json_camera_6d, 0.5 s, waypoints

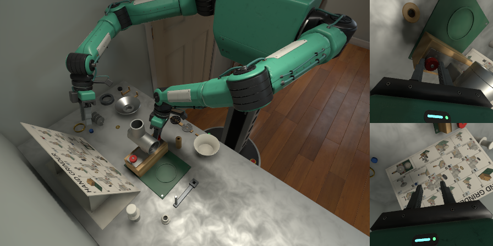R -378 -13 804, -10 91 40, 64 36 -68, 41. L -124 62 933, -23 80 55, -26 50 -83, 31. Base. Camera 864, 2 -63 -77
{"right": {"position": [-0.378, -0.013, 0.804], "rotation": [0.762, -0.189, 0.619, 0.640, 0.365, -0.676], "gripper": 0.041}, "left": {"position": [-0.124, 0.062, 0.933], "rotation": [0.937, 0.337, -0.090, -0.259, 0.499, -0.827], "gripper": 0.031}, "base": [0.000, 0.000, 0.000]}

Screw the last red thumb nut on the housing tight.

{"right": {"position": [-0.378, -0.013, 0.804], "rotation": [0.762, -0.189, 0.619, 0.640, 0.365, -0.676], "gripper": 0.041}, "left": {"position": [-0.124, 0.063, 0.934], "rotation": [0.937, 0.336, -0.090, -0.259, 0.499, -0.827], "gripper": 0.046}, "base": [0.000, 0.000, 0.000]}
